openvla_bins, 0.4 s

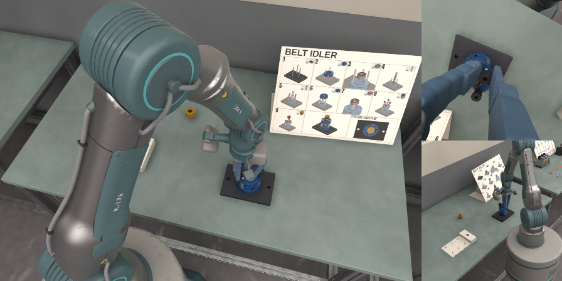R 85 96 910, 3 56 83, -99 -12 11, 18. Base. Camera 938, -3 -56 -83

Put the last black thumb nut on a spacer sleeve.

128 132 134 128 127 129 29 128 128 128
